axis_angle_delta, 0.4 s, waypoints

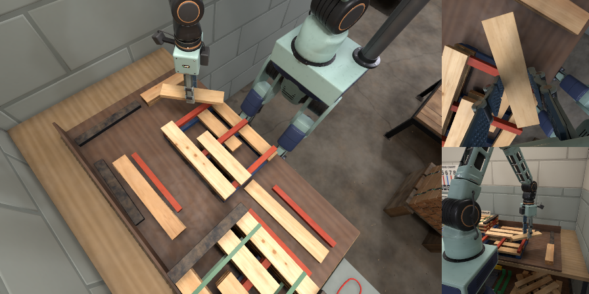R 408 -164 965, -1 0 -100, -75 -66 0, 44. Base. Camera 686 197 1535, -34 -25 -91, -73 68 8

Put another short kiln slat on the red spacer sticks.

position: -0.7 6.8 -1.5; rotation: -0.01 0.00 -1.00 25.2; gripper: 3.5
base: 0.0 0.0 0.0
